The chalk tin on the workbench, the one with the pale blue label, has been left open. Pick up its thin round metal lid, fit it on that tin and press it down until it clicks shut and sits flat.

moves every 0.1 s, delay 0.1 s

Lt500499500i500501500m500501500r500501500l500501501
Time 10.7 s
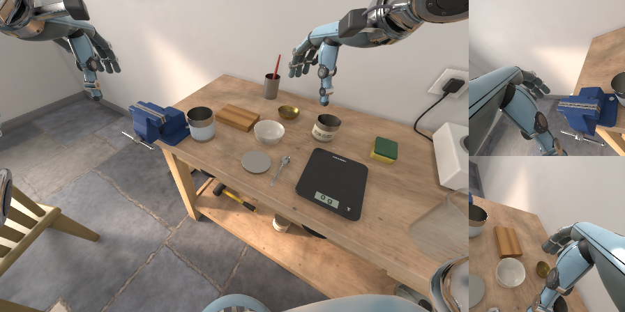C546 R540543344501600500478500597108t516523626i525655627m507655627r489656622l472656603e614515272 L427541343501600500522500402108t516477626i525345627m506345627r489344622l472344603e402555276

L508504499t500498500i500502500r500503500e499499499
L520512499t500493502i500506502m500503501e497497498
L531520499t500497501i500502501m500502501r500501500e496495498
L539525498500499500500t500493501i500505501m500503500e498493501
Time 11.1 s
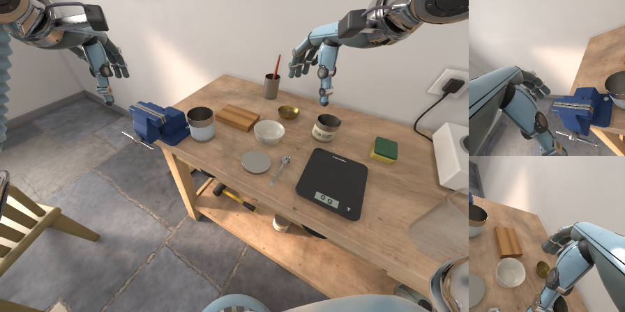C546 R540544344501600500478500597108t516523626i525655627m507655627r489656622l472656603e614515272 L433545343500600500522500402108t516473627i525349628m506347628r489347622l472345604e401554276

R500499499 L543527498499499499500t500501500i500500499m500500499e502490505
L545527498t500503499i500498499e505487508
L545527498499500499500e509485512
L545527499499499499500e514484515
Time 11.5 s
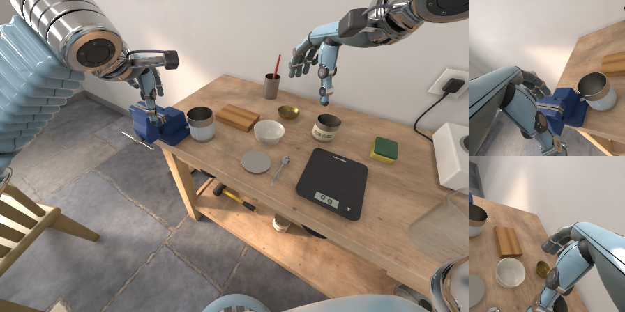C546 R540543344501600500478500597108t516523626i525655627m507655627r489656622l472656603e614515272 L455559343500600499524499403108t516473627i525348628m506347627r489347622l472345604e403548279

L545527500e518483517
L545526499500500499500e522483518
L544526499499499499500e526486518
L544527500e533497518
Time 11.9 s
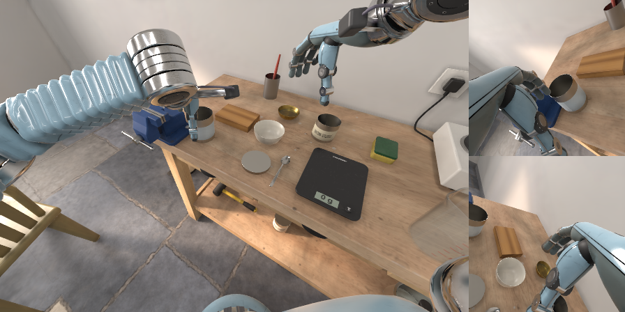C546 R540544344501600500478500597108t516523626i525655627m507655627r489656622l472656603e614515272 L475571343501600498526497403108t516474627i525348628m506347627r489347622l472345604e413541288

L545527500e537510517
L545527500500500499500e540515515
L545526501
L545525501500500500500
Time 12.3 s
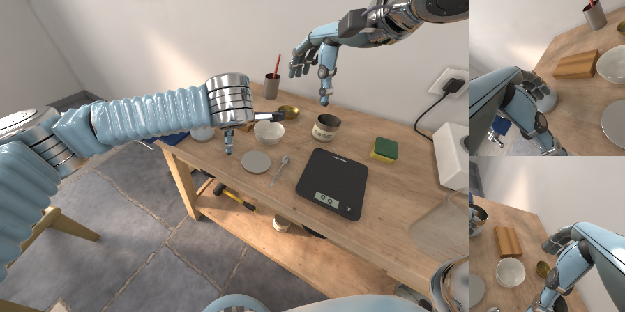C546 R540543344501600500478500597108t516523626i525655627m507655627r489656622l472656603e614515272 L493582343501600497526497404108t516474627i525348628m506347627r489347622l472345604e427544293

L541522501
L536519501500500499500e534505504
L530514502e528494504
L524509503e522489504
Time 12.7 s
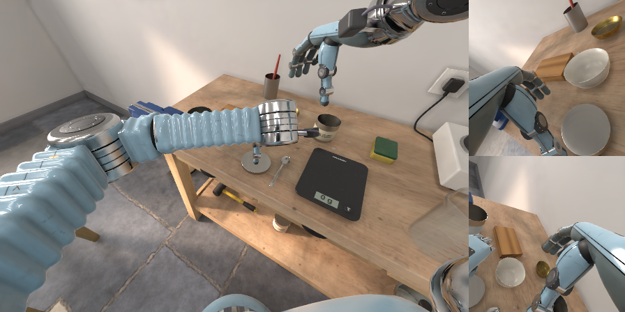C546 R540543344501600500478500597108t516523626i525655627m507655627r489656622l472656603e614515272 L510592344501600496527496404108t516474627i525348628m506347627r489347622l472345604e444549297

L515505502e514491502
hold
hold
hold
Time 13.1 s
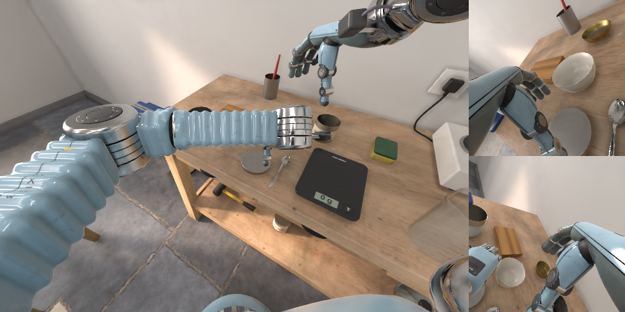C546 R540544344501600500478500597108t516523626i525655627m507655627r489656622l472656603e614515272 L516594345501600497527496404108t516474627i525348628m506347627r489347622l472345604e451545298

hold
hold
L499511499
L499522499
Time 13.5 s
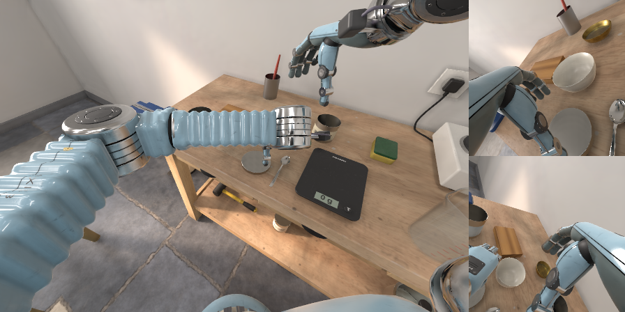C546 R540544344501600500478500597108t516523626i525655627m507655627r489656622l472656603e614515272 L516594345502600497527496404108t516474627i525348628m506347627r489347622l472345604e451546298

L500526500
L500526500
L500521499
L500514499
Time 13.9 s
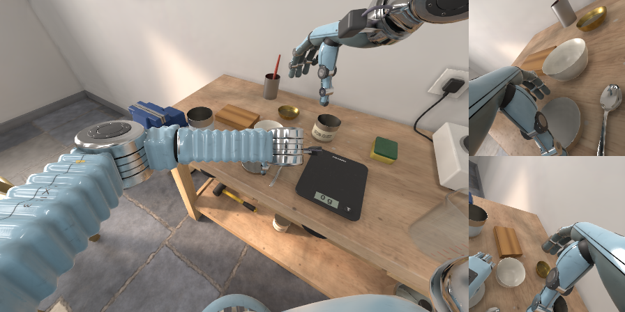C546 R540544344501600500478500597108t516523626i525655627m507655627r489656622l472656603e614515272 L516606345501600496527496404108t516474627i525348628m506347627r489347622l472345604e451552296

L500507499
hold
L499502500m500500501
hold
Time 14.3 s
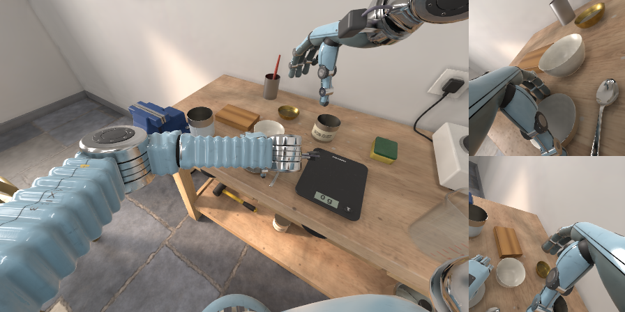C546 R540544344501600500478500597108t516523626i525655627m507655627r489656622l472656603e614515272 L516608345502600497527497404108t516474627i525348628m506347627r489347622l472345604e451554296

Lt500502500m500499501
Lt500503500
Lt501492502
Lt501492502
Lt501486503m500500501
Lt502483503
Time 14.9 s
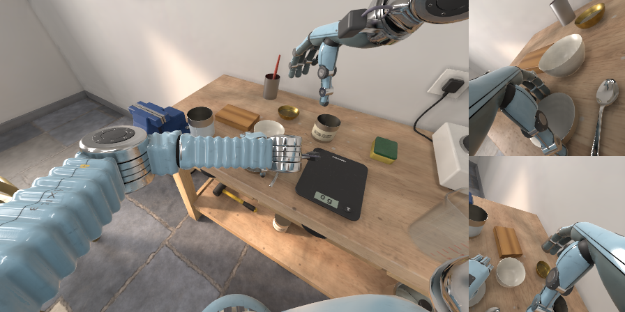C546 R540544344501600500478500597108t516523626i525655627m507655627r489656622l472656603e614515272 L516608345501600498526497404104t517469629i525348628m506347627r489347622l472345604e451554296

Lt502483502m501500501
Lt502483501
L499502500t502483500m501502501
Lt502483499i500503500m501505501
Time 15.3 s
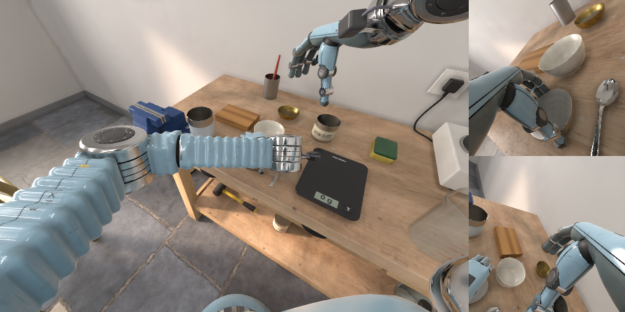C546 R540544344501600500478500597108t516523626i525655627m507655627r489656622l472656603e614515272 L516608345501600497526497404092t519454631i525345627m507344627r489347622l472345604e451554296

Lt502483499i499507502m500509502
Lt501483499i499510503m500513503
Lt501483499i499513504
L499500500m500514503e501496501
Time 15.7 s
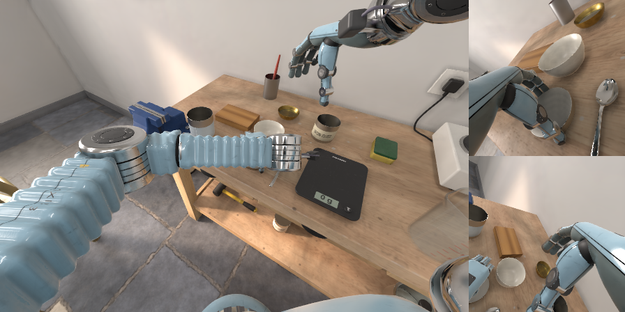C546 R540544344501600500478500597108t516523626i525655627m507655627r489656622l472656603e614515272 L516608345502600497526497404091t520451631i525344626m507343626r489347622l472345604e451554296

L497491500
L494479502
L486468504
L478462507
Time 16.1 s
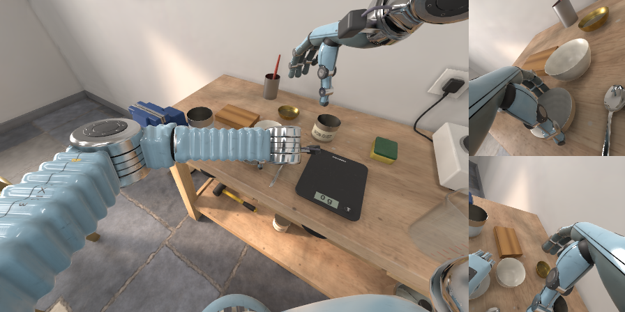C546 R540544344500600500478500597108t516523626i525655627m507655627r489656622l472656603e614515272 L514602345502600497526496404090t520451631i525344626m506344626r489347622l472345604e450551297

L471462510501500501500e473477502
L467464513502501501500e470476500
L466468515503501501500e469480496
L465472518503501501500e470483494
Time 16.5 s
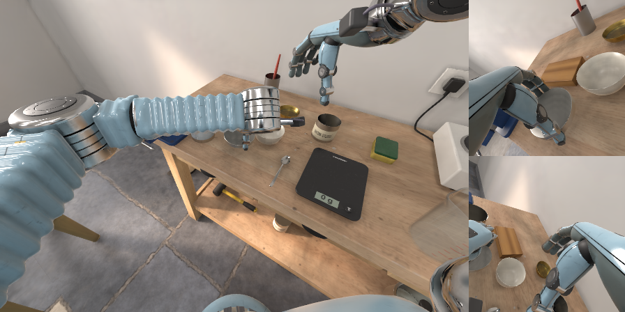C546 R540543344500600500478500597108t516523626i525655627m507655627r489656622l472656603e614515272 L501585350501600499525499403090t520451631i525344626m506344626r489347622l472345604e438541297

L464478523503501501500
L463484527503501501500
L463489530503501501500
L465494530503501500500
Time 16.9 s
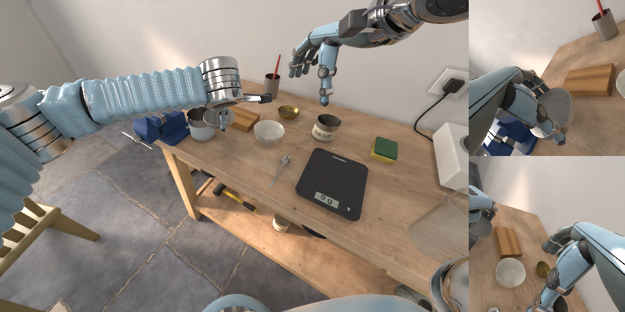C546 R540544344500600500478500597108t516523626i525655627m507655627r489656622l472656603e614515272 L484577362499600504524504403090t520451631i525344626m506344626r489347622l472345604e425536294

L470499527503501500500
L474502522503501501500e487500494
L479504516e490500495
L485505511502500500500
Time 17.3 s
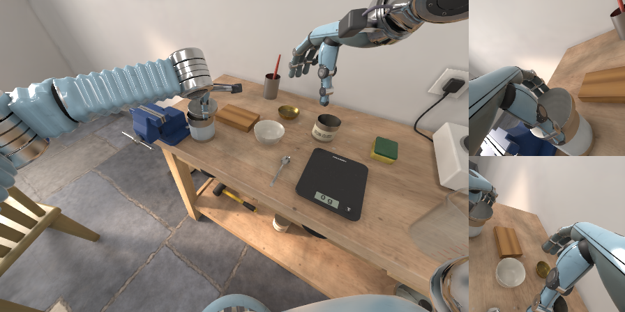C546 R540543344501600500478500597108t516523626i525655627m507655627r489656622l472656603e614515272 L471576373498600507522507403090t520451631i525344626m506344626r489347622l472345604e418535290

L491504506
hold
hold
hold
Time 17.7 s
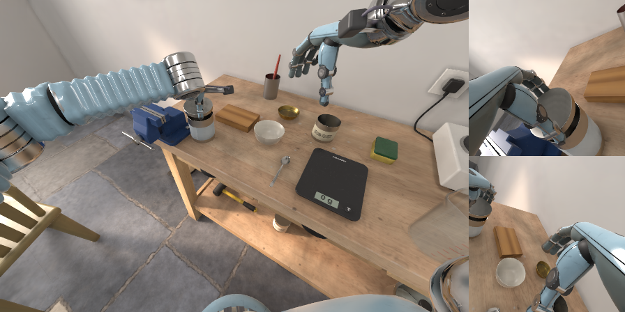C546 R540544344501600500478500597108t516523626i525655627m507655627r489656622l472656603e614515272 L468578375499600508522508403090t520451631i525344626m506344626r489347622l472345604e416536289

hold
hold
L501507497
L501514495
L500514497500500501500
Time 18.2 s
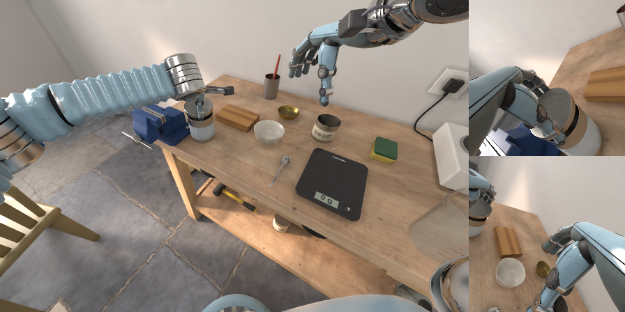C546 R540544344501600500478500597108t516523626i525655627m507655627r489656622l472656603e614515272 L468579375499600508522508403090t520451631i525344626m506344626r489347622l472345604e415537289

L500510499
L500505501
L499501503
L498500504499500499500
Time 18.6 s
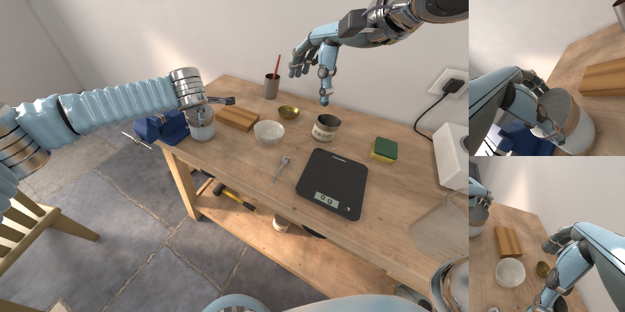C546 R540544344501600500478500597108t516523626i525655627m507655627r489656622l472656603e614515272 L468584374498600508522508403090t520451631i525344626m506344626r489347622l472345604e416540289

L499500504498500499500
L499501503496500499500
L500502502494500499500
L500504501493500499500
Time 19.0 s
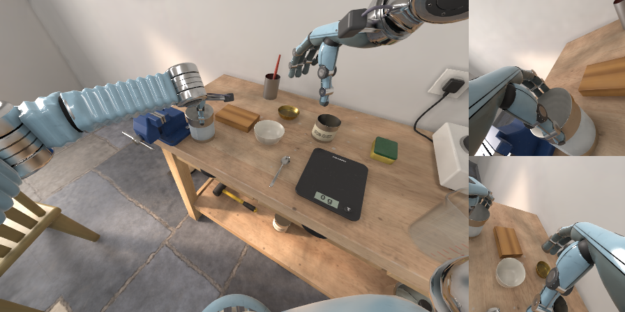C546 R540544344501600500478500597108t516523626i525655627m507655627r489656622l472656603e614515272 L468585376499600503522503402090t520451631i525345626m506344626r489347622l472345604e417539290

L500506500494500498500
L500510499496500499500
L499514499497500500500
L499517499
